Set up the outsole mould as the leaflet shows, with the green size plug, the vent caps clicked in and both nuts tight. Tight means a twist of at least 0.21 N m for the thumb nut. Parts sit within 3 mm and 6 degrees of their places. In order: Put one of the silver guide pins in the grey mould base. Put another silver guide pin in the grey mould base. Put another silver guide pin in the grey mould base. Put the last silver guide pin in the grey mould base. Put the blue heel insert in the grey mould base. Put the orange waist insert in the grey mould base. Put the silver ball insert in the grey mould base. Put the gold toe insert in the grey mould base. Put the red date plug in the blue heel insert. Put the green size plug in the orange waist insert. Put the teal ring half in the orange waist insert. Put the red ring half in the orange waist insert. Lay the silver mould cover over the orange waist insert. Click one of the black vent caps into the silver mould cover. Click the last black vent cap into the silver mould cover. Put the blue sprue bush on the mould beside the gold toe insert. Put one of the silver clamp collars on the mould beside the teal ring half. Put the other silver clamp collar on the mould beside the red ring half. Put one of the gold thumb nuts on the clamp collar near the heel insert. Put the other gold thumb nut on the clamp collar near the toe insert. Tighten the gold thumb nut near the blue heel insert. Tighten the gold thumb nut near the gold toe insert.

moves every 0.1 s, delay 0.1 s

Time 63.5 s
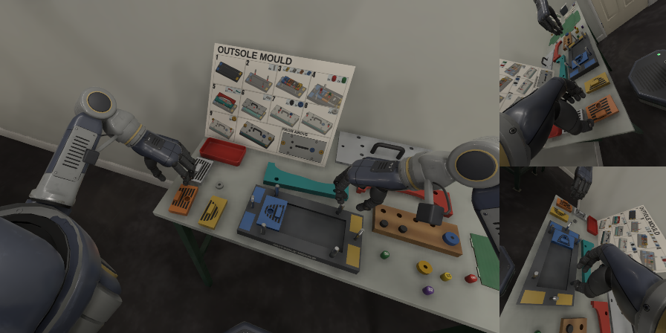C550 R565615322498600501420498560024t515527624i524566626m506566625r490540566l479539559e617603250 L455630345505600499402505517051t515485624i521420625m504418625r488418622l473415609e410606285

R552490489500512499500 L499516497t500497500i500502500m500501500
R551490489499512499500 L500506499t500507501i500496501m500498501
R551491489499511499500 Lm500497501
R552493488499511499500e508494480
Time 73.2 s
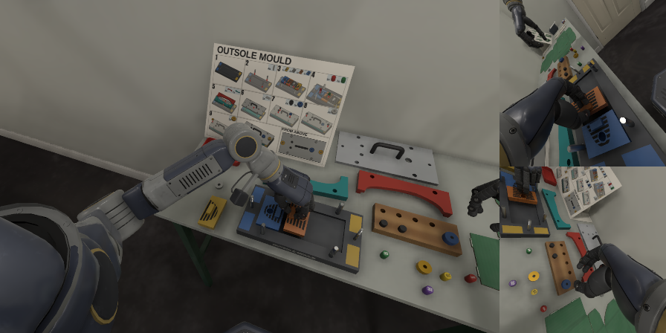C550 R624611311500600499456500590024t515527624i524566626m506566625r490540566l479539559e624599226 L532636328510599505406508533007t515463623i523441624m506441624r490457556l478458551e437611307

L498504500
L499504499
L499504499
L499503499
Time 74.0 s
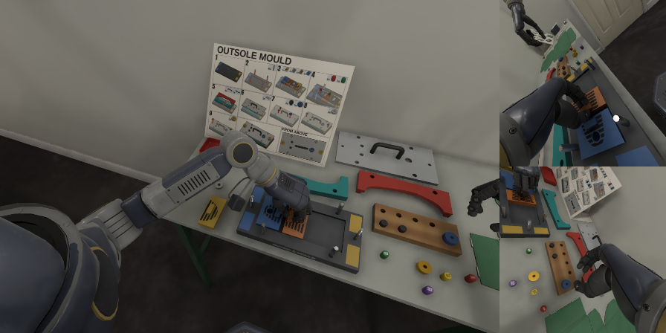C550 R624611311500600499456500590024t515527624i524566626m506566625r490540566l479539559e624599226 L532639327512599503406510532008t515464623i523441624m506441624r490457556l478458551e436614303

L500501501495500502500
L500501501496501501500
L499501501
L499501500499500500500
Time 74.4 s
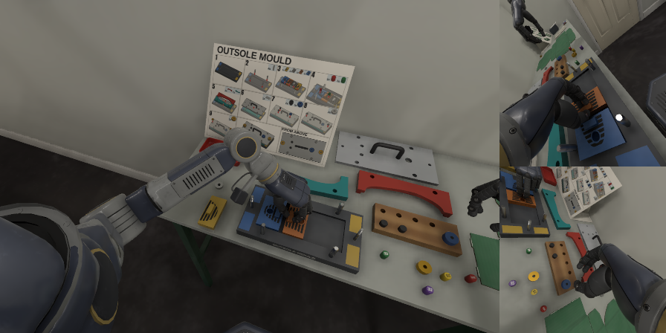C550 R624611311500600499456500590024t515527624i524566626m506566625r490540566l479539559e624599226 L532640328510599496406510532008t515464623i523441624m506441624r490457556l478458551e438613306

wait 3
L499501500t501489496i499506498m500506498
Lt499500500i500501500m500501500
Lt500502500i500499500m500499500
Lt500502500i500497500m500497500
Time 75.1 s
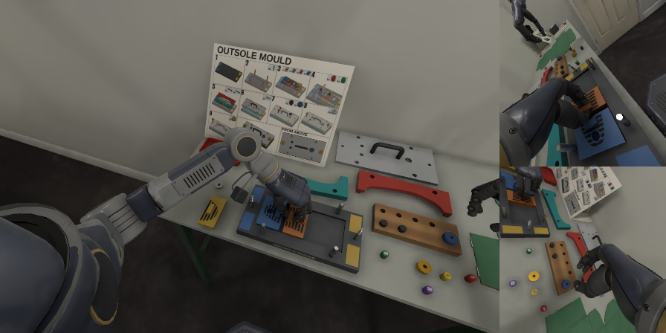C550 R624611311500600499456500590024t515527624i524566626m506566625r490540566l479539559e624599226 L532640328510599496406510532009t515464623i523441625m506441625r490457556l478458551e438613306

hold
hold
hold
hold
L498490499
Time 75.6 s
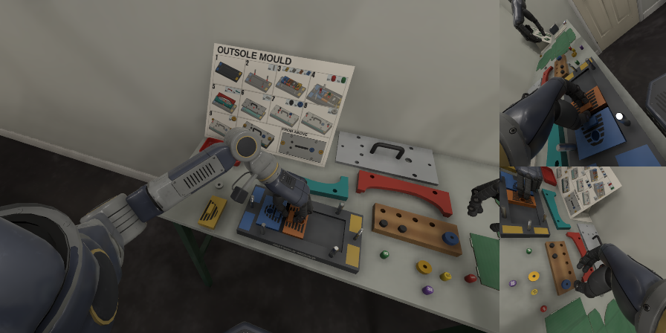C550 R624611311500600499456500590024t515527624i524566626m506566625r490540566l479539559e624599226 L532640328510599496406510532013t515466623i523439625m506438624r490457556l478458551e438613306

L495479501
L484475509t500502500r500501501l500501501e491487509
L472476518t500503501i500498501m500499501r500503510l501503509
L462481524500500501500t500503501i500499501r500502507l501502506
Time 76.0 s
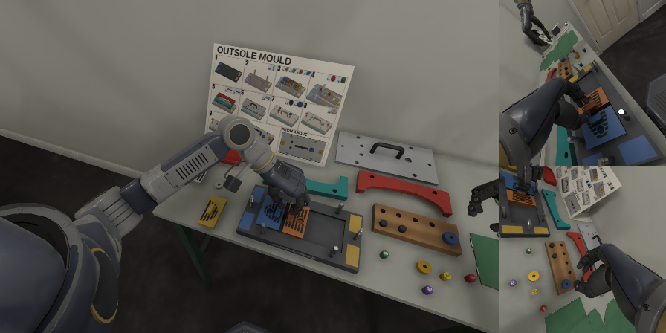C550 R624611311500600499456500590024t515527624i524566626m506566625r490540566l479539559e624599226 L527632331509599496406510532014t515467623i523438625m506438625r490458557l478459552e436610308

L457488527
L455493529501500501500r500500502l500500502
L455496529e482489499
L456499528r500500502e484488500
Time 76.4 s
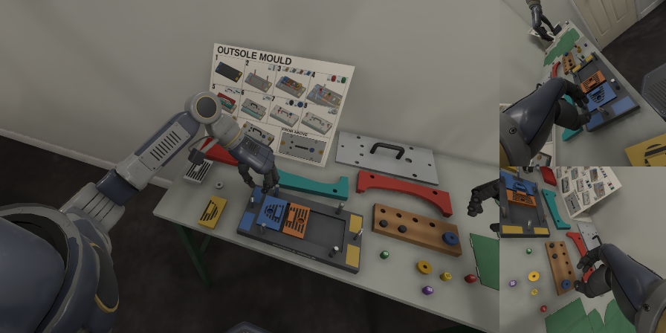C550 R624611311500600499456500590024t515527624i524566626m506566625r490540566l479539559e624599226 L508627343509600497406509532018t515470624i523437626m506437625r490460564l479461558e429606307

L456500528500501501500e487489501
L456502528r500500501e489489502
L455504527501500502500e491489502
L456506527e492488503
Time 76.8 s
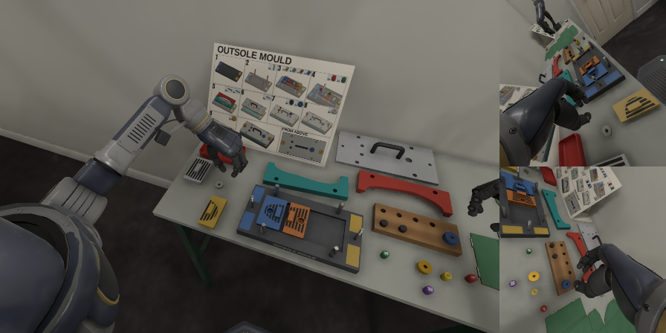C550 R624611311500600499456500590024t515527624i524566626m506566625r490540566l479539559e624599226 L489628355508600497406509532018t515470624i523437626m506437625r490460566l478461559e422601307

L457509526e494488505
L461512525500500501500e498489506
L466515522e501491507
L477516514e502495505
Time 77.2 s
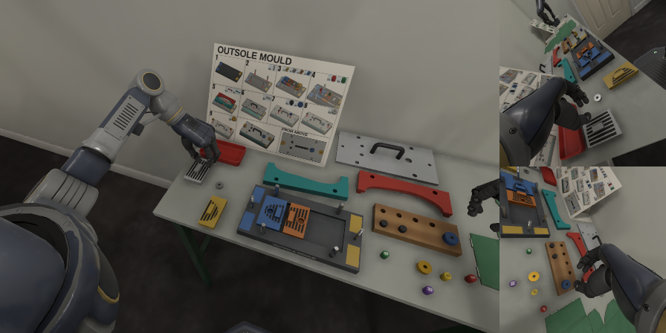C550 R624611311500600499456500590024t515527624i524566626m506566625r490540566l479539559e624599226 L471633366507600497406507532018t515470624i523437626m506437625r490460566l478461559e419596308

L487514507501500501500
L495508502
hold
L500500499
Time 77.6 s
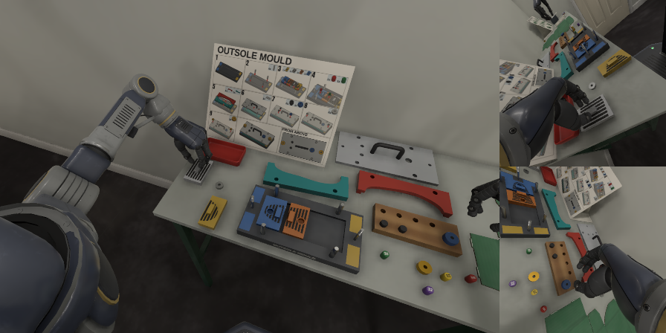C550 R624611311500600499456501590024t515527624i524566626m506566625r490540566l479539559e624599226 L465638369506600498406507532018t515470624i523437626m506437625r490460566l478461559e420595309

hold
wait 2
L501506500
L501513500
L501515500
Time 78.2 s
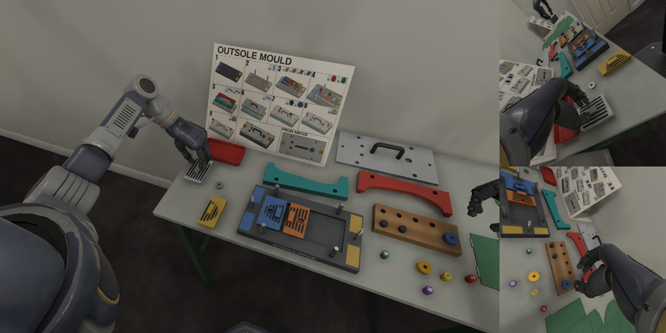C550 R624611311500600499456501590024t515527624i524566626m506566625r490540566l479539559e624599226 L465639370506600498406506532018t515470624i523437626m506437625r490460566l478461559e420596309

L500512500
L500507499
hold
hold
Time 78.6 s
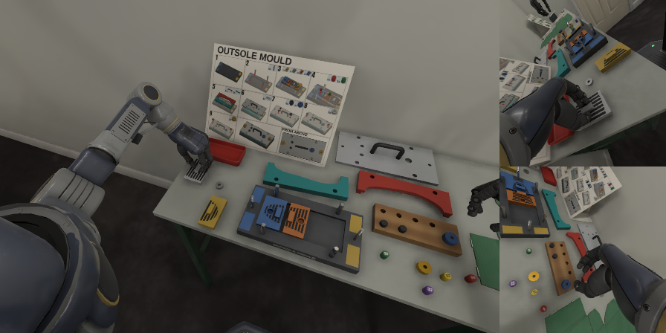C550 R624611311500600499456500590024t515527624i524566626m506566625r490540566l479539559e624599226 L466644370506600498406506532018t515469624i523437626m506437625r490460566l478461559e421597309

Lt500497501i500505500m500505500
Lt500496501i500506500
Li500506500m500506500
Lt500493500i500503500
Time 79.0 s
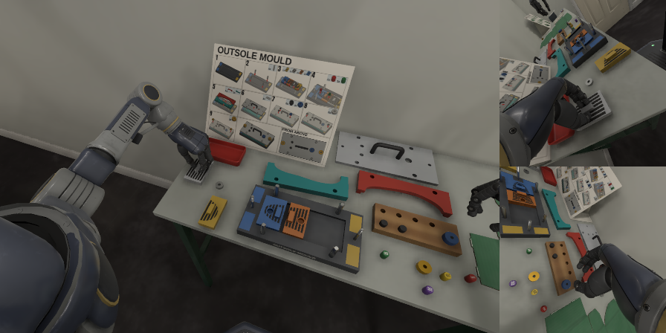C550 R624611311500600499456500590024t515527624i524566626m506566625r490540566l479539559e624599226 L466644370505600498406506532013t515469625i524440626m506440626r490460566l478461559e421597310

Lt500492499i500501499m500500499
Lt500491499
Lt501488496i499508498m500507497r500500499
Lt502480492i498513496m500512495r500500497l501500497
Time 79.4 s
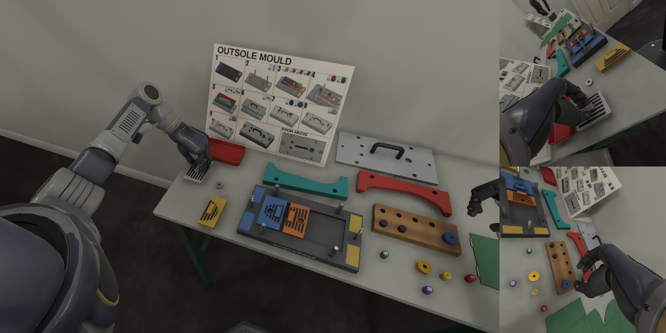C550 R624611311500600499456500590024t515527624i524566626m506566625r490540566l479539559e624599226 L466643370505600498406506532011t515466626i524441626m506440626r490460566l478461559e421597310

Lt503473488i497517494m499516493
Lm499514494r500500497
Lm499513494r500500497l501500498
L499502499r500500497l500500498
